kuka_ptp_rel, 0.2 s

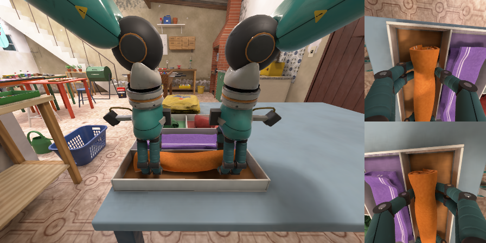R joints 103 46 -107 106 -97 57 83, 451 -100 40, 15 0 -99, -99 0 -15, 37, tips 0 -28 145, 12 26 146, -12 26 146. L joints 109 38 -112 102 -90 52 84, 452 64 39, 14 0 -99, 99 -1 14, 36, tips 0 27 145, 12 -26 147, -12 -26 147. Torso joints 481. Base. Head 0 24. Camera 201 0 250, 91 0 -41, 0 -100 0

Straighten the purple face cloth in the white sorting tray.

R: PTP_REL {A1 0.13, A2 0.08, A3 0.13, A4 -0.07, A5 0.27, A6 0.14, A7 -0.24}
R: GRIP(41.3)
R: SET_thumb({thumb_x 0.0, thumb_y -1.2, thumb_z 0.0})
R: SET_index({index_x 0.0, index_y 1.8, index_z 0.1})
R: SET_middle({middle_x 0.0, middle_y 2.8, middle_z 0.0})
L: PTP_REL {A1 0.24, A2 0.04, A3 0.21, A4 0.06, A5 0.30, A6 0.25, A7 -0.09}
L: GRIP(41.4)
L: SET_thumb({thumb_x 0.0, thumb_y 1.7, thumb_z 0.1})
L: SET_index({index_x 0.0, index_y -2.1, index_z 0.0})
L: SET_middle({middle_x 0.0, middle_y -2.1, middle_z 0.0})
